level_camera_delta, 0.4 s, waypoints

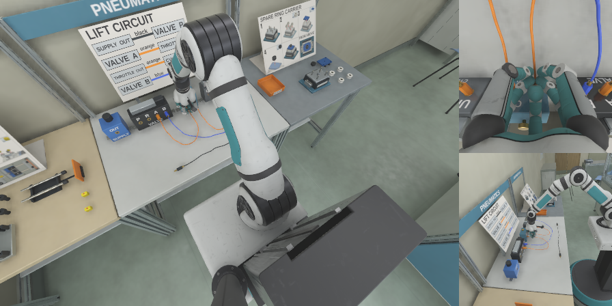R -213 717 659, -7 99 12, -91 -11 39, 16, tips 0 -19 147, 18 -6 146, 5 6 146, 13 -17 93, -8 -4 146. Base. Camera 773, 0 87 49, 100 0 0

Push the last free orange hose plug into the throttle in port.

R498499504500500500501t500500500i500500500m488490491r500500500l511505493 B500500500
